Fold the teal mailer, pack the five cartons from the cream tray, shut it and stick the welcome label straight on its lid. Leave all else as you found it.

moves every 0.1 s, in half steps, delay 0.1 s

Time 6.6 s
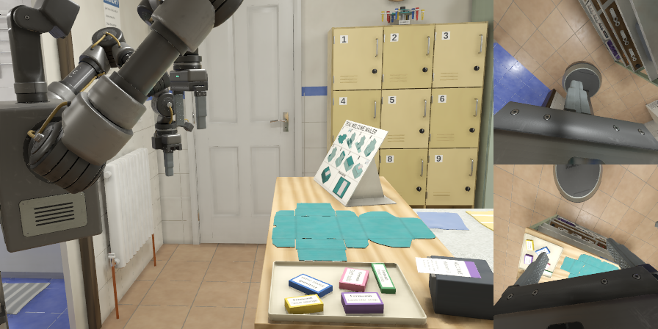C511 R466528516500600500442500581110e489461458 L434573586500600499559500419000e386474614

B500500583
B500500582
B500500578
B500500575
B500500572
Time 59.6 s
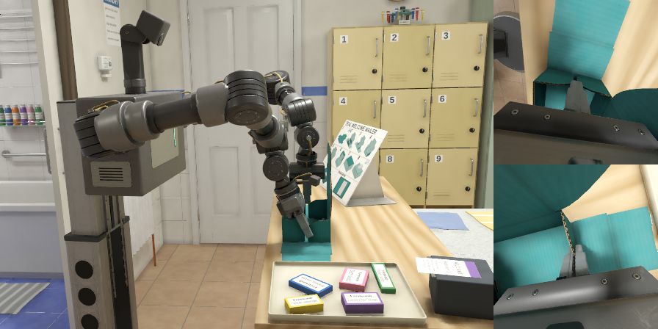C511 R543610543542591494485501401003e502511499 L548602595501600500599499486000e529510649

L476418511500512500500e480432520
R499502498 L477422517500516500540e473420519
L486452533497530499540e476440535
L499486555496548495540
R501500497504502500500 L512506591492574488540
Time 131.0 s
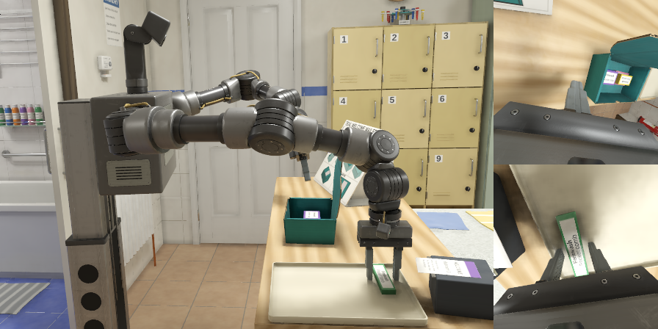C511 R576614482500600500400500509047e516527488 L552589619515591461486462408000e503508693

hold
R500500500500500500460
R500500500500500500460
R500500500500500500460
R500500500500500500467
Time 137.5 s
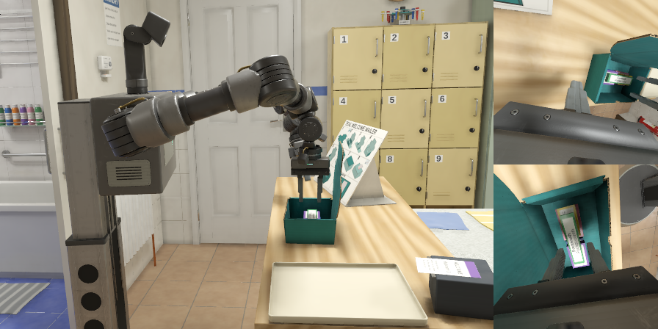C511 R547592567500600500401500514042e518503516 L552589619515591461486462408000e503508693

R473478440 L422472535517468514500
R462468410 L390460547524454520500
R455466400 L373456553529446524500e469430505
R459468409e464466411 L369456559529442526500e469426499
R464474431500496500500e462456436 L376458565529444526500
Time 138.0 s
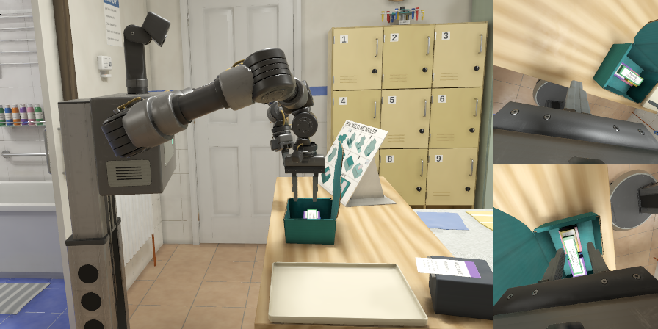C511 R540587551500600500401500514042e514499499 L533583628513597478517476404000e498498696

R467478460498478501500e468458464 L396464560526452523500
R466482487498456501500 L417472549522462519500
R460480503500438500500 L453484528514478511500
R450478505501424502500 L481494511
R443474504501416502500
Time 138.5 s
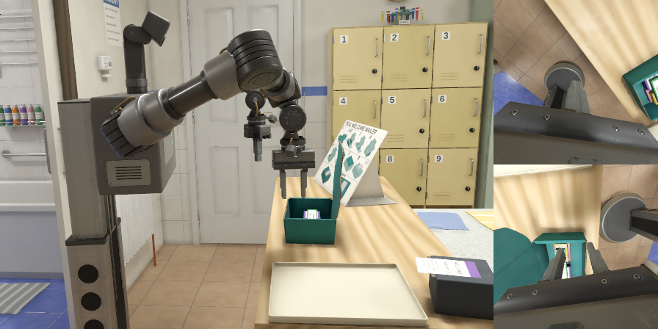C511 R531581542501600500401501488042e507490489 L510575640501600500553499415000e491486696

R441474505498412501500e478466495
R444476503500416500500e478468495
R451480502500422500500e480474496
R461482502501436502500
R470486501500452500500
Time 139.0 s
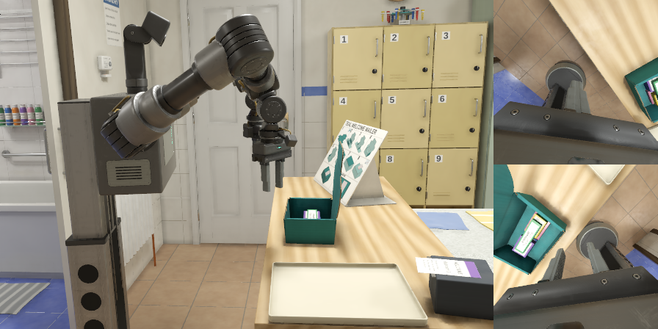C511 R517575543501600500435500424042e501483487 L509574640500600500554500416000e492486696

R482492499500472500500
hold
hold
hold
hold
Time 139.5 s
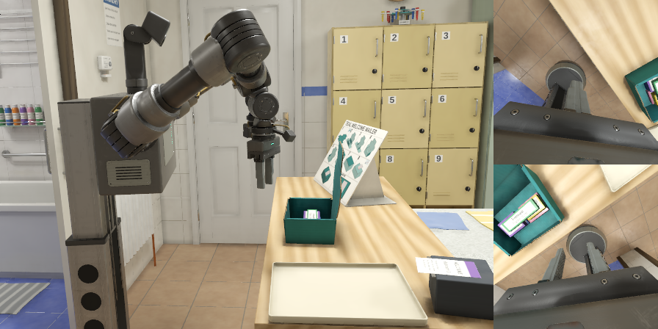C511 R513573543501600500454500411042e500481486 L509575640500600500554500416000e492486696

B500500499
B500500490
B500500473
L501498497 B500500454
R499500494 L501498493 B500500443
B500500438
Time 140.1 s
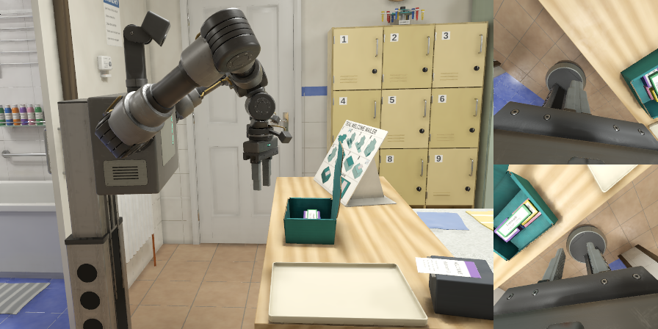C511 R510573536500600500447500415042e492481480 L513575633500600500547500412000e499486689

R498500496 B500500441
B500500451
B500500468
B500500486
R502500505 L501500506
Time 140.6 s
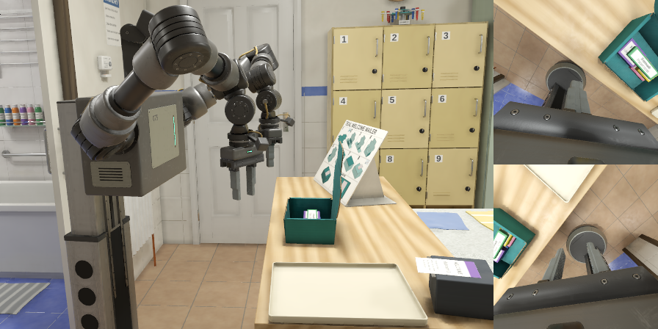C511 R498573516501600500432501426042e471481465 L520574611500600501530501405000e517486669

hold
L499500503
hold
hold
hold
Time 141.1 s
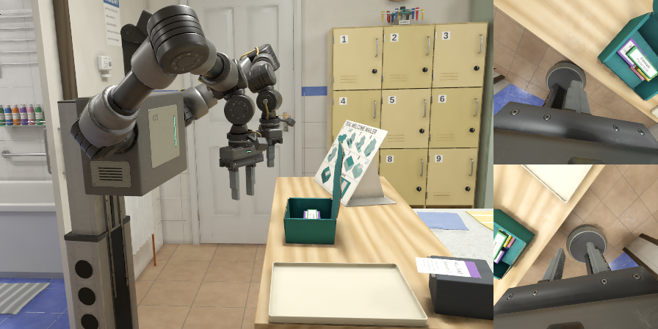C511 R498573516501600500432500427042e471481465 L520574611500600500530500404000e517486670

hold
R507500501503502501503 L505500502498496501540
R538498502515518500500 L530496504486480504540
R574496504531536501500 L559492504474460510540
R611492507544552504495 L590492505462440517540
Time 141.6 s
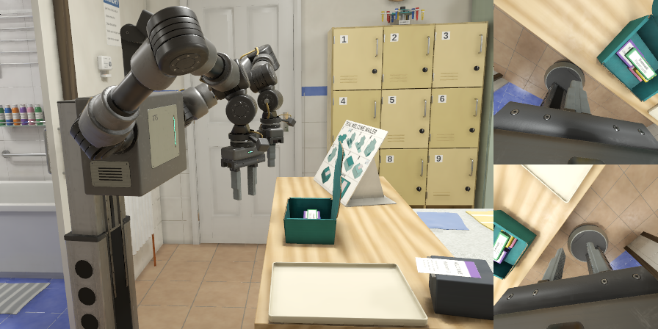C511 R501573517500600504429503430045e470483464 L522574611499600497534498406000e517487672

R631488509552560509500 L609492508457430526530
R650486511560566517500e522574477 L620492508454424534500
R657486513563566524500e538578496 L619492506455422540500
R653486512561560529500 L614492504457428546500
R642484513560552530500 L608492506460436549500
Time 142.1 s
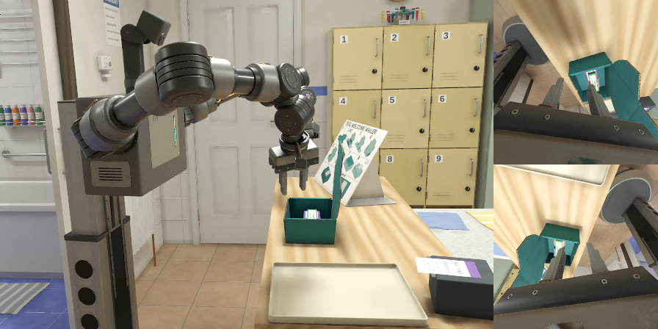C511 R533570519502588547403513479040e475500457 L548572613489590458583485446045e516503691

R620484514551542530500 L593490506466448546500
R595488512540530526500 L573492507473462538500
R554492508524518515500 L541492503484478523500
R518496505
L497498499
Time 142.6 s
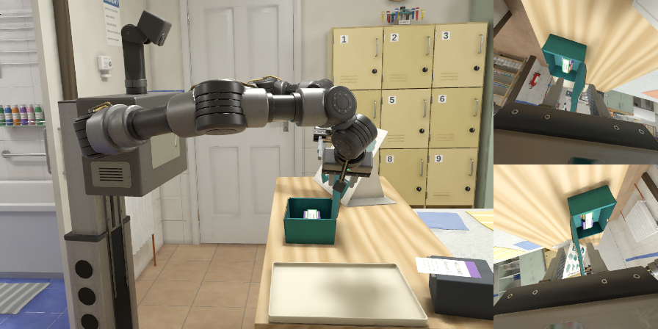C511 R561568522504565576401491513040e489514469 L569570615483570431598510485045e520515689

hold
hold
hold
hold
R503500501 L500500500
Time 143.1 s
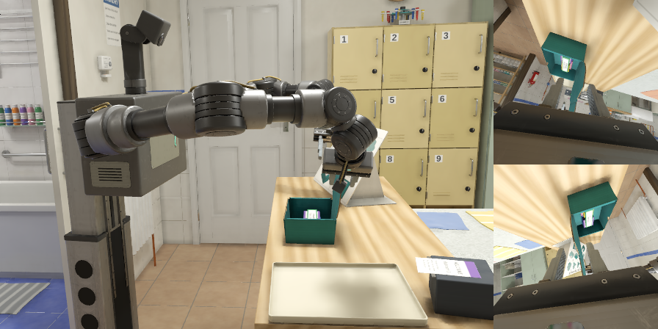C511 R561567522505564577401491514040e489515468 L569570615483570431599510486045e520515690

R503500501
L499500498
hold
hold
hold
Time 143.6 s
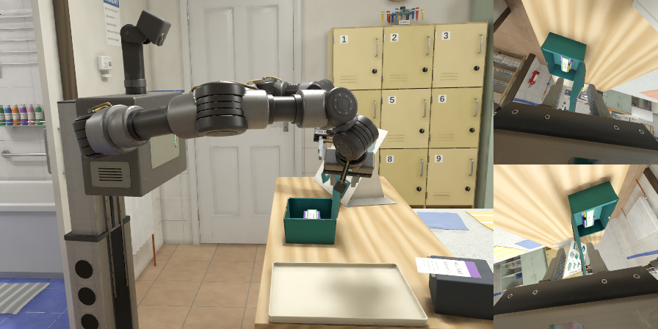C511 R561567522505564576401491514040e489515469 L569570615483570431599510486045e520515689

R504510523 L530500493496500500500
R509522544 L560502486489498500500
R513532562 L574508480487498501500
R514534566 L570514475490500502500
R510536570 L545522464494500501500
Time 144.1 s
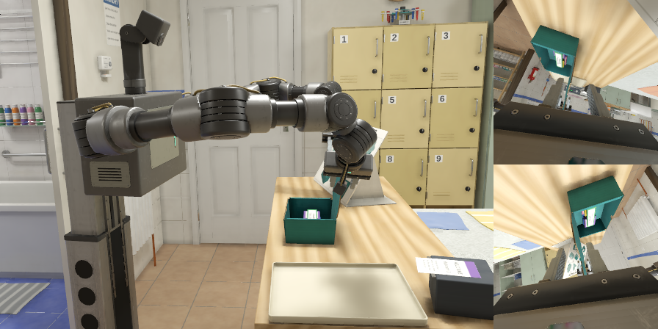C511 R563571529505564576401491514040e492518472 L578571613483566427599510486045e525516680

R503538569 L520528452
R500534559 L502532446
R503528547 L499530448e507522481
R503518527 L500522465
hold
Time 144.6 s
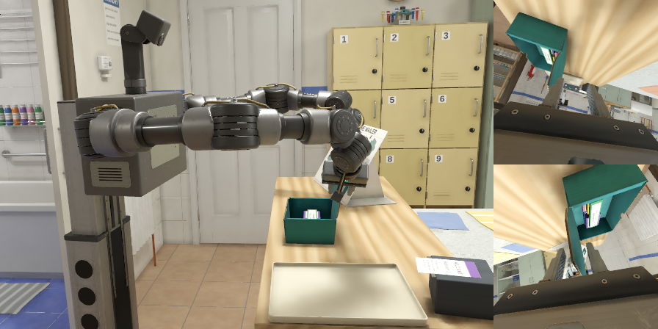C511 R564580545505564576401491514040e496525479 L584577601483564425598510486045e529522667

hold
R497498499500500500460
hold
L500500500
hold
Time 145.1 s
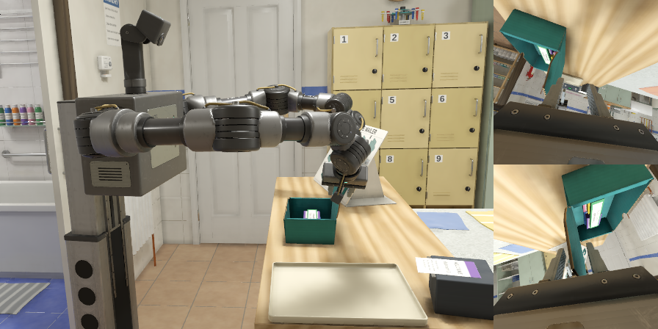C511 R564581546505564576401491514036e496526479 L584578599483564425599510486045e530522667

hold
hold
hold
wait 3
R497498497 L497498499
hold
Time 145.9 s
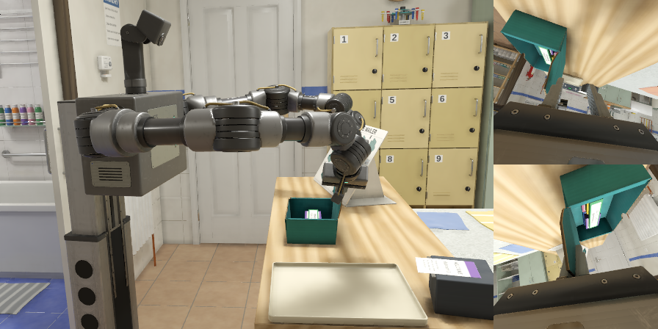C511 R565581546505564577401491514003e496526479 L584579599483564425599510486045e530522667

hold
hold
L480502500
L462504499
L451502498
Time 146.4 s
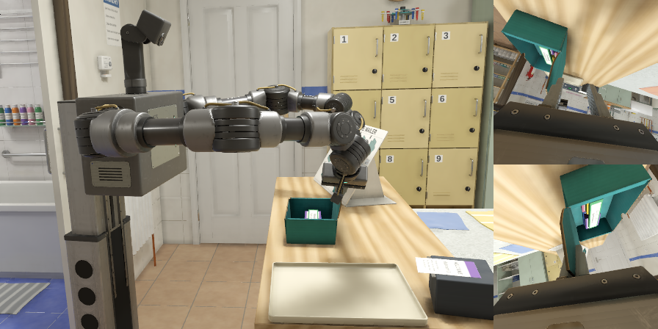C511 R564581546505564577401491514003e496526479 L583579599483564425599510486045e529522669

L451496494
L452496482
L455496472
L461498458
L472498447
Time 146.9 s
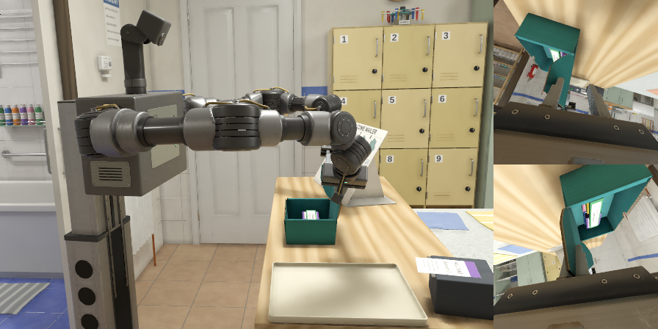C511 R564581546503564576401490512003e496525479 L572579597483564425599509486045e526526681

L482498440
L489500441498500501460
L497502455498500501460
L508502474500500500460
L510500489500500500461
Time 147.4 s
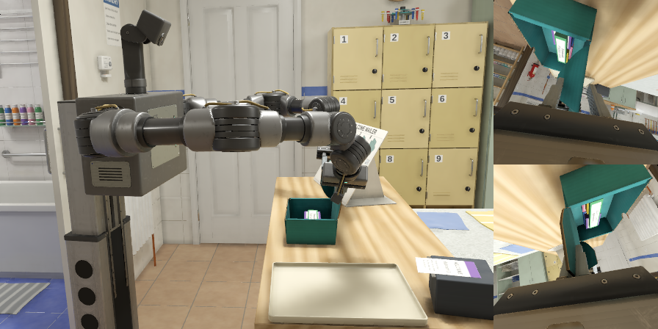C511 R564581546505564576401491514003e496526479 L567579584483564425599510486039e527528676

L510500498
L504500498
L502498499500498500540
L497494503500498500540
L492488512500498500540
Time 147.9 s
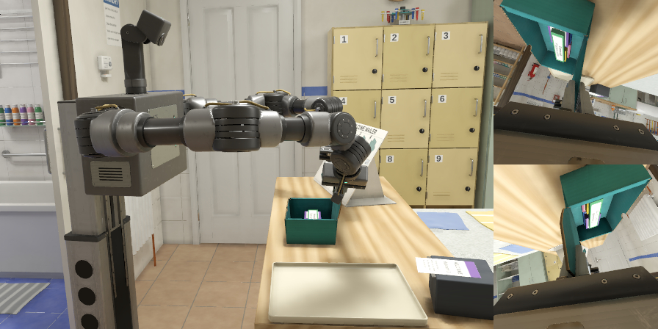C511 R564581546504564576401491514003e496526479 L569579583482564425598510485006e528528673

L499476531500498500534
L508464547
L516450554
L515444548500500500482e489454520
L514440520
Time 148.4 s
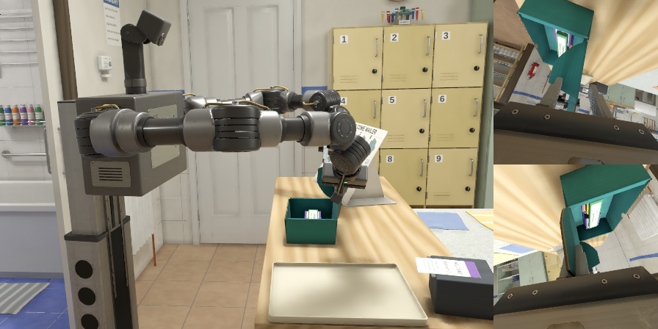C511 R564581546505564576401491514003e496526479 L570572591483564425599510486050e526523679

L508446490
L501476458
L497508440
L492532438
L491534447
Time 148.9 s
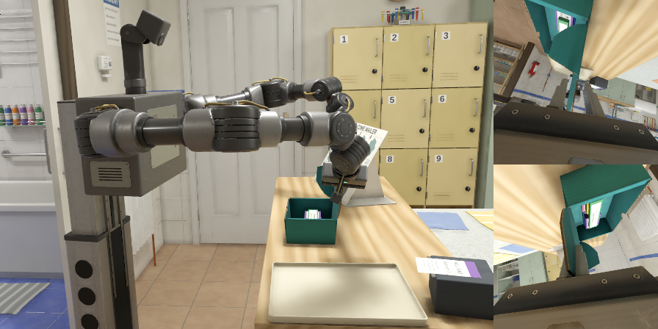C511 R564581546505564576401491514003e496526479 L571563587483564425599510486030e527517674

L490528463
L489518472
L493510485
hold
hold
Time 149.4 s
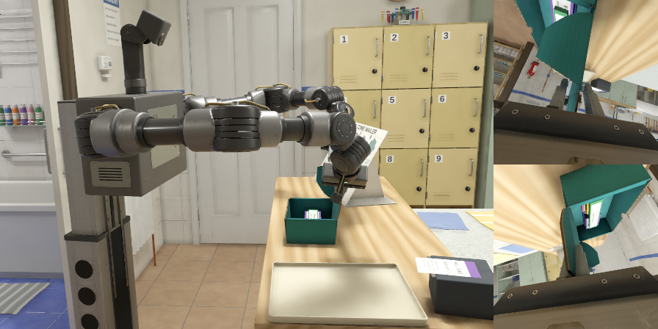C511 R564581546505564576401491514003e496526479 L570569578483564425599510486030e529522669

L501500502500500500469
hold
hold
hold
hold
